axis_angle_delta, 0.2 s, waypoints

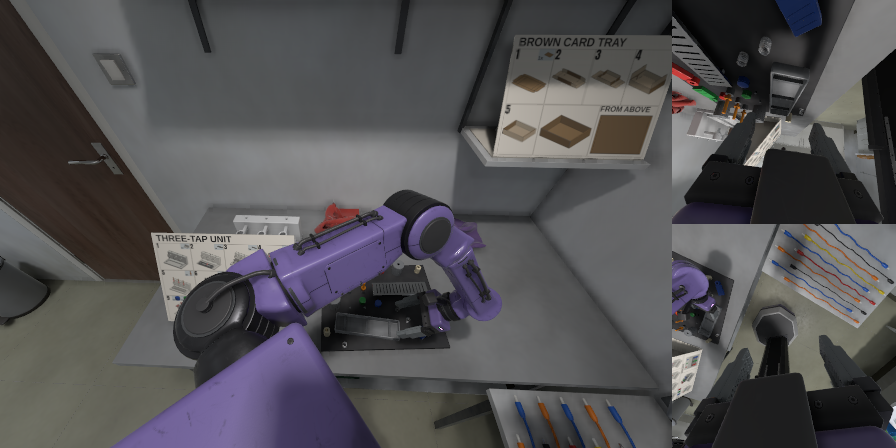R 393 -162 492, 0 0 -100, 0 -100 0, 94. L 423 184 107, -51 49 -70, -69 -72 1, 76. Base. Head 53 45. Camera 99 64 783, 42 56 -71, 80 -60 0

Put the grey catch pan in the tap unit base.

right position: 0.0 0.0 0.1
left position: 0.1 0.1 -2.5; rotation: 0.09 -0.68 -0.73 0.9
base: 0.0 0.0 0.0
